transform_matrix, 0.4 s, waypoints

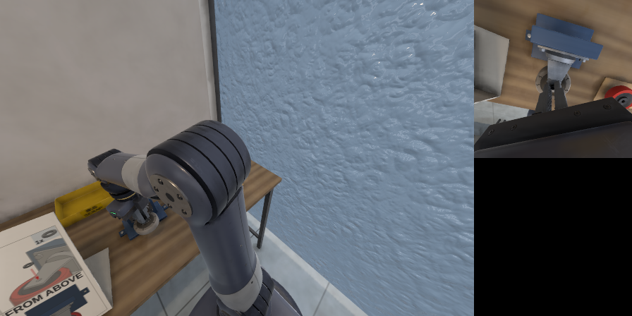R 433 96 108, 0 1 -100, 49 -87 -1, 9. Base. Camera 1 92 585, 55 -57 -61, -72 -70 0
matrix: 0.873 0.488 -0.004 0.433 0.488 -0.873 0.005 0.096 -0.001 -0.006 -1.000 0.108; gripper: 0.009
base: 0.000 0.000 0.000

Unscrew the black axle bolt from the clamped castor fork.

matrix: 0.104 0.995 0.002 0.433 0.995 -0.104 0.006 0.097 0.006 0.002 -1.000 0.107; gripper: 0.000
base: 0.000 -0.001 0.000
